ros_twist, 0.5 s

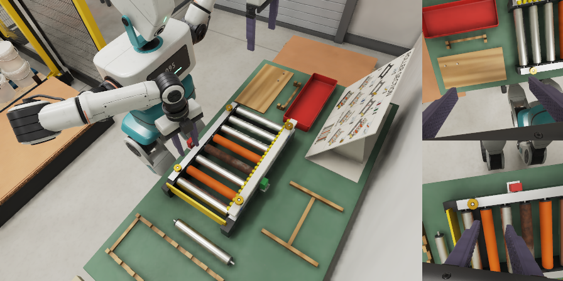R 350 -173 186, 1 0 -100, 26 96 0, 46. L 354 263 331, 0 0 -100, 0 -100 0, 128. Base. Camera 750 -465 885, -41 41 -81, 80 60 -10

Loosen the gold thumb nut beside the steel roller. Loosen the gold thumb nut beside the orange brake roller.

right_twist: {linear: {x: -0.046, y: -0.058, z: -0.025}, angular: {x: 0.01, y: 0.00, z: -1.81}}
right_gripper: {position: 0.046}
left_twist: {linear: {x: 0.000, y: 0.000, z: 0.000}, angular: {x: 0.00, y: 0.00, z: 0.00}}
left_gripper: {position: 0.128}
cmd_vel: {linear: {x: 0.000, y: 0.000}, angular: {z: 0.000}}
